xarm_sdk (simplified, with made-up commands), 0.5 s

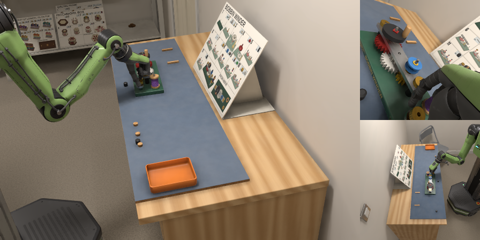R 519 -124 64, 0 -3 -100, 99 16 0, 6, tips 0 32 124, 30 61 126, 7 45 69, -10 41 62. Base. Camera -99 -1353 780, 45 70 -55, 82 -57 -6
arm.set_servo_cartesian([519.4, -123.7, 64.2, -179.9, 1.4, 99.1])
arm.set_gripper_position(52)
arm.move_thumb(0.0, 32.1, 124.2)
arm.move_index(30.3, 61.0, 125.5)
arm.move_middle(6.8, 45.0, 69.0)
arm.move_ring(-10.3, 41.4, 61.6)
base.move(0.0, 0.0, 0.0)

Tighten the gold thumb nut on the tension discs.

arm.set_servo_cartesian([519.5, -123.8, 64.5, -179.9, 1.4, 99.0])
arm.set_gripper_position(0)
arm.move_thumb(10.2, 41.7, 123.1)
arm.move_index(23.1, 52.2, 122.5)
arm.move_middle(6.8, 44.9, 69.0)
arm.move_ring(-10.3, 41.3, 61.7)
